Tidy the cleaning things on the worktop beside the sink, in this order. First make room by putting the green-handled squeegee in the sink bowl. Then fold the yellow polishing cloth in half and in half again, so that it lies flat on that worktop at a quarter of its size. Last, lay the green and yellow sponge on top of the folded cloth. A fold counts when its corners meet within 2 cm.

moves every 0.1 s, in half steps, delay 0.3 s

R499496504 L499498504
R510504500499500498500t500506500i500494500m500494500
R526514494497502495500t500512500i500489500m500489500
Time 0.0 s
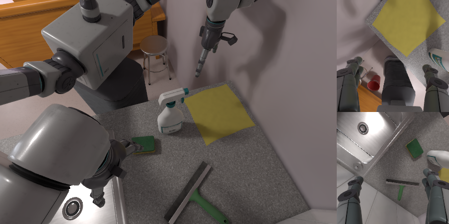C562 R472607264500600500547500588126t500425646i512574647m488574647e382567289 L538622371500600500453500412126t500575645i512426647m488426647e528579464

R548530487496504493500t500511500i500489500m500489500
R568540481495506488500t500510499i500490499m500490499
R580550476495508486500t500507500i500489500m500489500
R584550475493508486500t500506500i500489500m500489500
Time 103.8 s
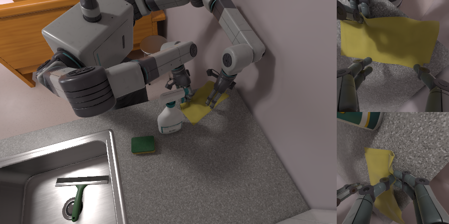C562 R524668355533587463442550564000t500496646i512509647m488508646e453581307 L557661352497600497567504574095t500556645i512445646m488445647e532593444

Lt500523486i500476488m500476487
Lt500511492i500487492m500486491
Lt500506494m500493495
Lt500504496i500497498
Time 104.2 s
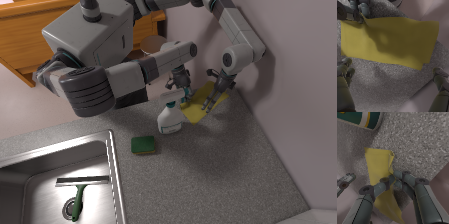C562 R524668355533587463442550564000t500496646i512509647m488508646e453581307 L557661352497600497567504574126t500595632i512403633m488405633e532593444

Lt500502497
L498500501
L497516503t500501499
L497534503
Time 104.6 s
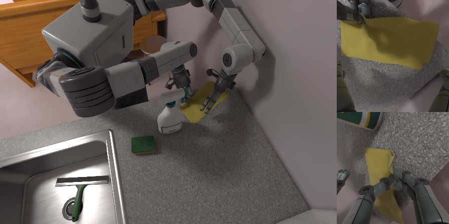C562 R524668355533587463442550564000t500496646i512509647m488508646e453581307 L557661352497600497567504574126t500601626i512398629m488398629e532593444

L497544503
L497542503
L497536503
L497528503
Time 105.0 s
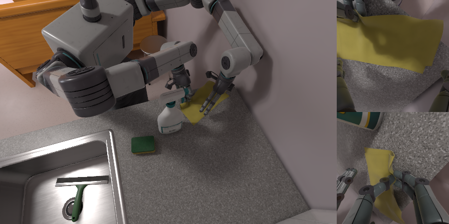C562 R524668355533587463442550564000t500496646i512509647m488508646e453581307 L557666352497600497567504574126t500602625i512398629m488398629e532594445

L498512501500500500500
hold
hold
hold
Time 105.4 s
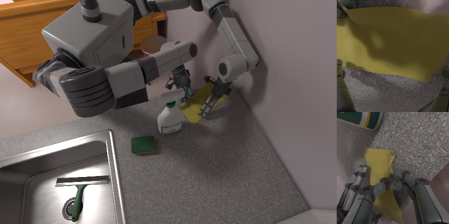C562 R524668355533587463442550564000t500496646i512509647m488508646e453581307 L556673353497600497567504574126t500602625i512398629m488398629e534598445

L498498501
L498500501
hold
L498500501
L496500501
hold
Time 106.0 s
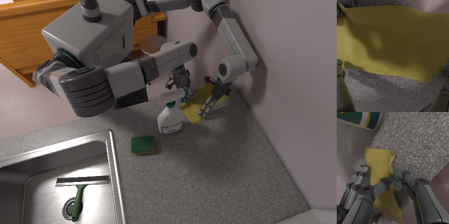C562 R524668355533587463442550564000t500496646i512509647m488508646e453581307 L556674353497600497567504574126t500602625i512398629m488398629e534598445

L498498500
hold
hold
hold
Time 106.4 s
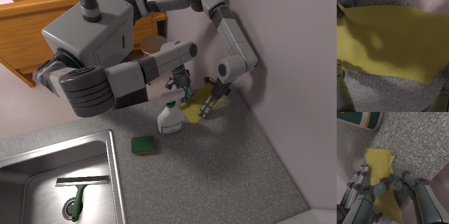C562 R524668355533587463442550564000t500496646i512509647m488508646e453581307 L556674353497600497567504574126t500602625i512398629m488398629e534598445

L498498501497500503500
hold
L498500501
L498502501498500501500
hold
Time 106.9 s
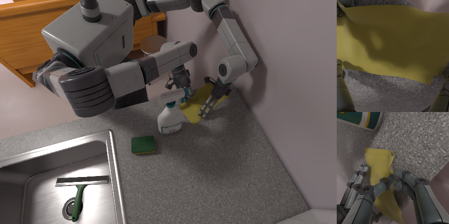C562 R524668355533587463442550564000t500496646i512509647m488508646e453581307 L556674353496600496567506574126t500602625i512398629m488398629e534599445

hold
Lt500499501
hold
L500502500
L501500496
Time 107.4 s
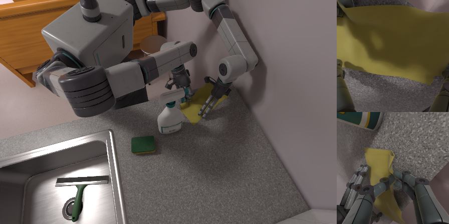C562 R524668355533587463442550564000t500496646i512509647m488508646e453581307 L556674352496600496567506574126t500603625i512398629m488398629e534599445

L501500494
L502502490
L503502486
L504500484t500498501
L504500484
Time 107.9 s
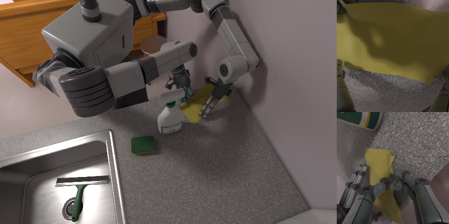C562 R524668355533587463442550564000t500496646i512509647m488508646e453581307 L557674351496600496567506574126t500603625i512398629m488398629e534599443

L502500484
L501500488
L499500494
L499500498
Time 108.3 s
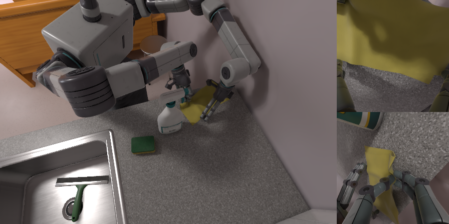C562 R524668355533587463442550564000t500496646i512509647m488508646e453581307 L558674348496600496567506574126t500602626i512398629m488398629e533600440

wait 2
Rt500513493 Lt500500501
Rt500507495i500495497m500495497
Rt500490499i500508499m500508499
Rt500479500i500518500m500519500 Lt500499501
Rt500476501i500520501m500521501
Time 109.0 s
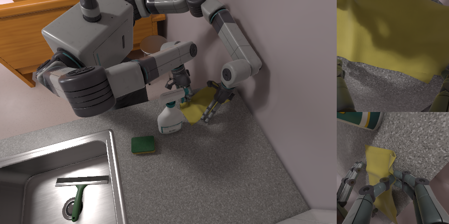C562 R524668355533587463442550564000t500496646i512509647m488508646e453581307 L559674347496600496567506574126t500602625i512398629m488398629e533601439

Rt500481501m500515501
hold
Rm500505501
Rt500499500i500505501m500505501 Lt500498501
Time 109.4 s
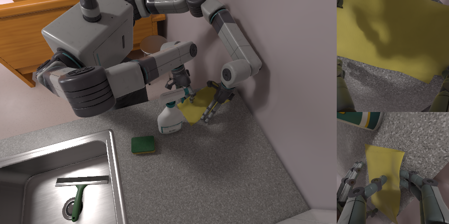C562 R524667355534587463442550564034t500473646i512525646m488525646e453581306 L558674347496600496567506574126t500603625i512398629m488398629e533601439

Ri500505501m500505501
Ri500506501m500506501
R498498501m500506501
Ri500507501m500507501
R498496501
R498494501i500506501m500506501
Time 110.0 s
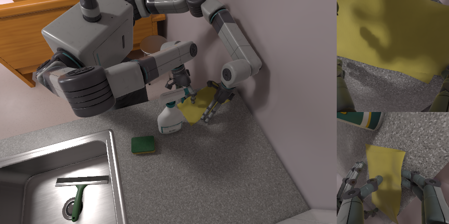C562 R524667355534587463442550564040t500470646i512527646m488527646e453581306 L559674347496600496567506574126t500602625i512398629m488398629e533601439

R489492510
R478490522
R470488532i500502500m500502500
R467484533i500497500m500497500
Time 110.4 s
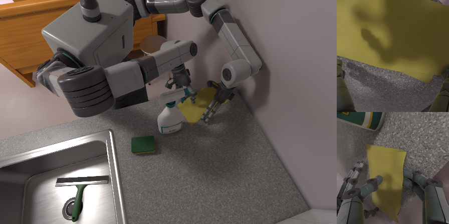C562 R524666355533587463442550564045t500470646i512532647m488532647e453581307 L559674347496600496567506574126t500602625i512398629m488398629e533601439

R460468532 L498488501
R448448529i500496500m500496500 L498474500
R431434521501500502500 L495460497500502500500t500500501
R421430512507500506500 L490456491500504498500t500501500
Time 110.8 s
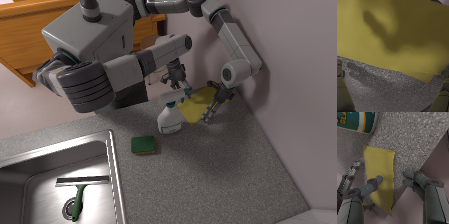C562 R519664361534587463442550564046t500470646i512532647m488532647e453579308 L559674347496600496567506574126t500602626i512398629m488398629e533601439

R412436498512500511500 L483460484503508497500
R407448484515500516500 L480470479505512497500
R405456475518500519500e427508433 L479478476505512495500
R411464475519500517500 L482482479503510495500
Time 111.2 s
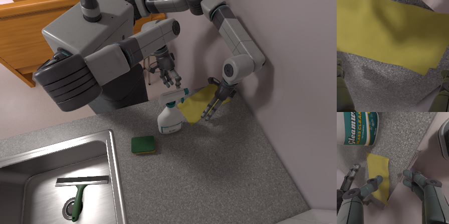C562 R502650364531589467440545566043t500470646i512530647m488530647e443573304 L557666345497600496569505572126t500602626i512398629m488398629e531598437

R427470480515500514500 L488488489503506497500
R446476487511502513500
R470486495
R488494499503500505500
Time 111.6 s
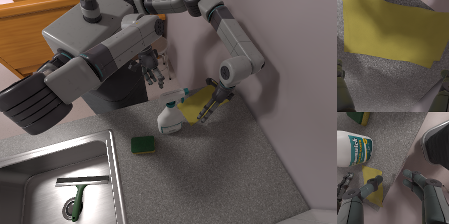C562 R484643360521595478436531570043t500470646i512529647m488529647e429575291 L554662341499600500574501567126t500602626i512398629m488398629e529596432

hold
R500498502500500500500
L498498501500502500500
L490506500500506500500
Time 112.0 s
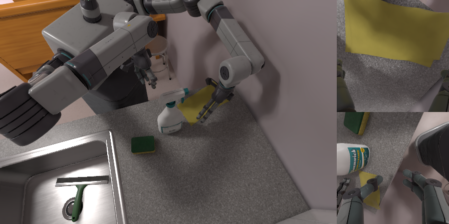C562 R480641359517597481435526571043t500470646i512529647m488529647e425576288 L554662341499600500574501567126t500602626i512398629m488398629e529596432

L482516498498512500500
L474524498498518501500
L471528499498522501500
L474532498500518500500
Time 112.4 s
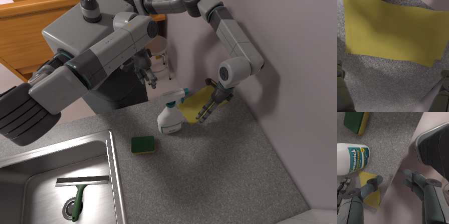C562 R480641359518597481435526571043t500470646i512529647m488529647e426576288 L553664340499600499577501564126t500602626i512398629m488398629e529597432

L480534499500514500500
L488530499
L494524501
L498514501500502500500
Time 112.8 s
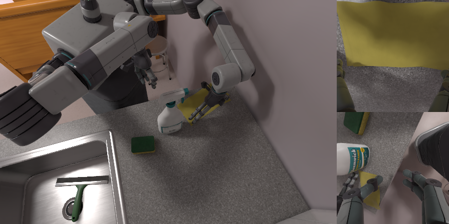C562 R480641359518597481435526571043t500470646i512529647m488529647e426576288 L548671340499600499584501554126t500602626i512398629m488398629e530599432

hold
hold
hold
L497500503
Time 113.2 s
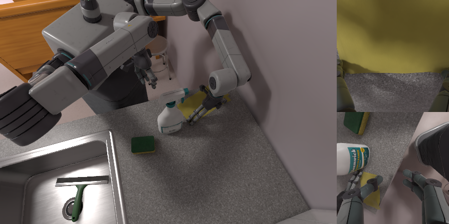C562 R480641359518597481435526571043t500470646i512529647m488529647e426576288 L547675339499600499585501552126t500602626i512398629m488398629e530601432

L497502503t500499500
L500502502
L500502502t500499500
hold
Li500501500
hold
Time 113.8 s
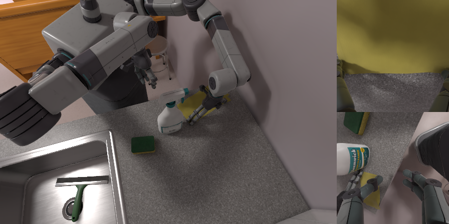C562 R480641359518597481435526571043t500470646i512529647m488529647e426576288 L547675340499600499585501552126t500602626i512397628m488398628e530601432

hold
L498502501500500502500
L497504503505500505500
L496504509509500506500
L492504525507504506500t500501500i500499499
L487502544501510502500
L486502558500512502500i500498498
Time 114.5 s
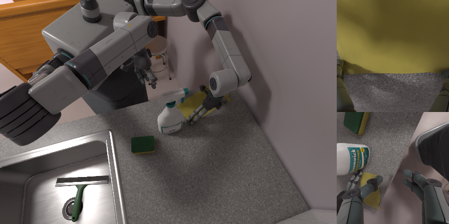C562 R480641359518597481435526571043t500470646i512529647m488529647e426576288 L547675340497600502585501552126t500601626i512399629m488398628e529602430

L485502564500514502500
L485502562500514500500
L485500562500516500500
L485500564501516502500t500498501i500497498
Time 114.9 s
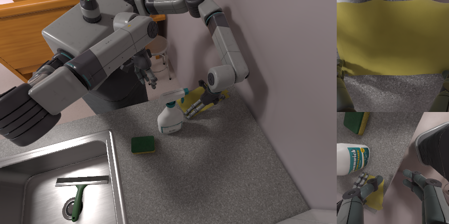C562 R480641359518597481435526571043t500470646i512529647m488529647e426576288 L544675350496600503589502545126t500603625i512399629m488397628e532599440

L483502564501514502500
L483500564500514500500
L484500560500514500500i500501501
L487500556501514502500
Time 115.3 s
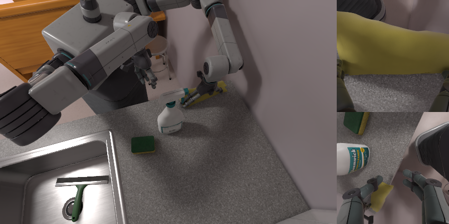C562 R480641359517597481435526571043t500470646i512529647m488529647e426576288 L542675362497600504594502535126t500602625i512396627m488397628e535597452

L489502547501512502500
L491502529m500501501
hold
L497502503
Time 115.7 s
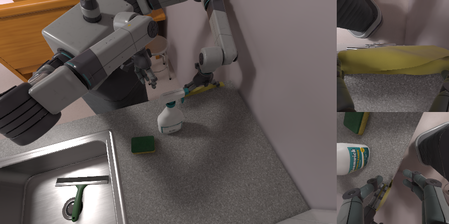C562 R480641359518597481435526571043t500470646i512529647m488529647e426576288 L539675372497600504597501526126t500602625i512397628m488397628e536596462

hold
hold
hold
hold
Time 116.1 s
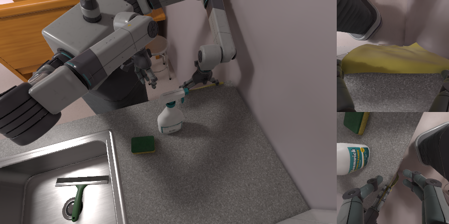C562 R480641359517597481435526571043t500470646i512529647m488529647e426576288 L539675374498600504597501525126t500602625i512397628m488397628e536596463

Lm500502501
Lm500502501
Lm500502501
Lm500501501
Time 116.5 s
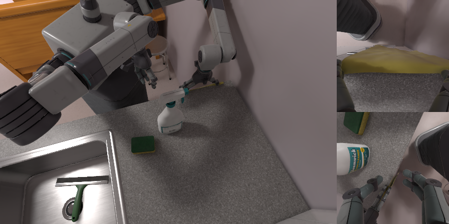C562 R480641359517597481435526571043t500470646i512529647m488529647e426576288 L539675374498600504597501525126t500602625i512397628m488397628e536596463

hold
Lt500500501
hold
hold
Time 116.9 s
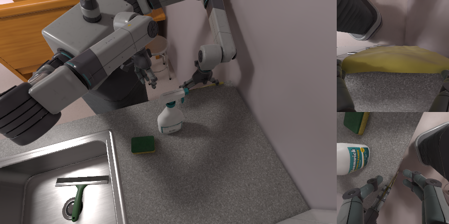C562 R480641359517597481435526571043t500470646i512529647m488529647e426576288 L539675374497600504597502525126t500602625i512397628m488398629e536596463

Lt500499501m500501501
hold
hold
hold
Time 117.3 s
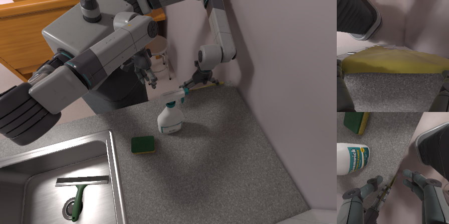C562 R480641359517597481435526571043t500470646i512529647m488529647e426576288 L539675374497600504597502525126t500603625i512397628m488398628e536596463

Lt500498501
hold
hold
hold
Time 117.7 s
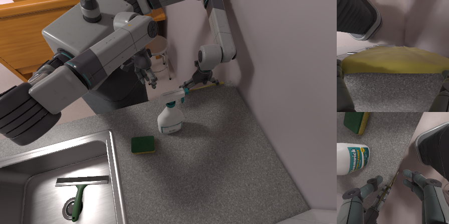C562 R480641359517597481435526571043t500470646i512529647m488529647e426576288 L539675374497600504597501525126t500603625i512397628m488397628e536596463

Lm500502502
hold
Lm500503502
hold
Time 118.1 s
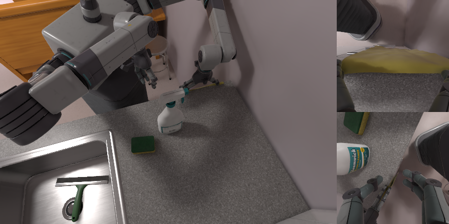C562 R480641359517597481435526571043t500470646i512529647m488529647e426576288 L539675374497600504597501525126t500602625i512397628m488397628e536596463

hold
hold
L498502501
hold
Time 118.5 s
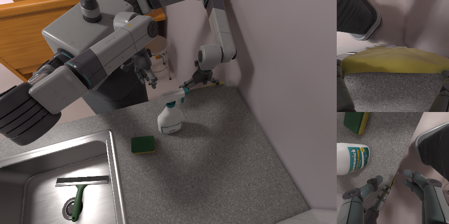C562 R480641359518597481435526571043t500470646i512529647m488529647e426576288 L539675374497600504597502525126t500602625i512397628m488398629e536596463

hold
hold
Lm500501500
Lm500499500
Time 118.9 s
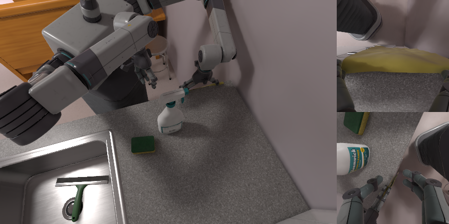C562 R480641359517597481435526571043t500470646i512529647m488529647e426576288 L539675374497600504597502525126t500602625i512397628m488399629e536596463

Lt500499501
hold
Lm500501500
L499502494
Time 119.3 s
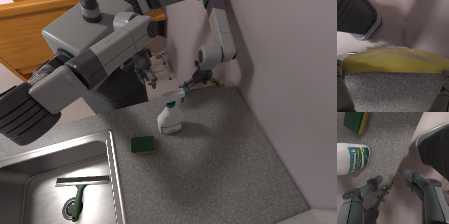C562 R480641359517597481435526571043t500470646i512529647m488529647e426576288 L539675374497600504597502525126t500602625i512397628m488397628e536596463

L506502477498498500500
L512502458
L517504445496498499500
L519504437496496499500i500501500
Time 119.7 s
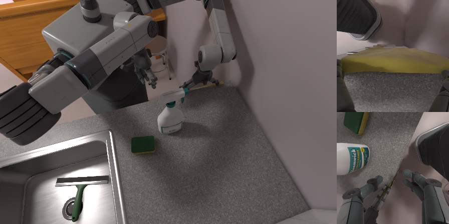C562 R480641359518597481435526571043t500470646i512529647m488529647e426576288 L539675372498600504597501526126t500602625i512397628m488398629e536596461

L522504435496496499500
L521504437497496497500
L521504437495494497500
L521504437495492497500i500498499m500499499
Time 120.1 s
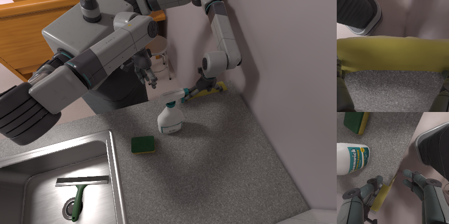C562 R480641359517597481435526571043t500470646i512529647m488529647e426576288 L543675361498600502596502528126t500602625i512398629m488399629e536598454

L523502438493490496500
L523502438493490496500i500499499
L525500440493488496500
L525500440491486496500i500501500m500498498
